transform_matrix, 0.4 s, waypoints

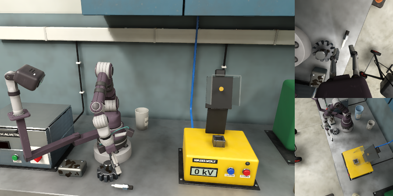R 202 -101 998, 13 18 -97, 97 -21 9, 30. Camera 804 -436 1534, -73 58 -37, 62 78 0
matrix: 0.189 0.973 0.133 0.202 0.961 -0.211 0.179 -0.101 0.203 0.094 -0.975 0.998; gripper: 0.030

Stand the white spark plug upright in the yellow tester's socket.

matrix: 0.597 0.761 0.255 0.193 0.725 -0.648 0.233 -0.107 0.342 0.046 -0.939 0.977
